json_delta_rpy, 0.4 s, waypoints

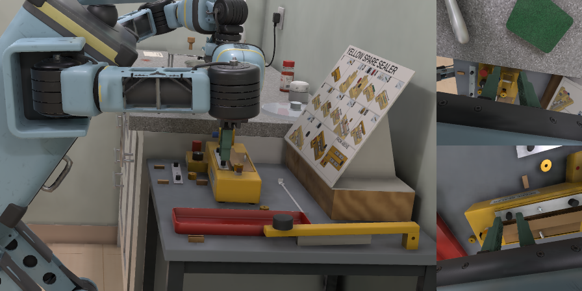R 433 -30 94, 0 0 -100, 0 100 0, 24. L 452 259 187, 0 0 -100, 100 -1 0, 30. Base. Camera 217 -1636 536, 12 96 -25, 99 -10 9

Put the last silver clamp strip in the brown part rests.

{"right": {"position": {"x": -1.7, "y": 0.7, "z": -12.1}, "rotation": {"roll": 0.0, "pitch": -0.1, "yaw": -0.5}}, "left": {"position": {"x": -0.1, "y": 0.2, "z": 0.1}}}
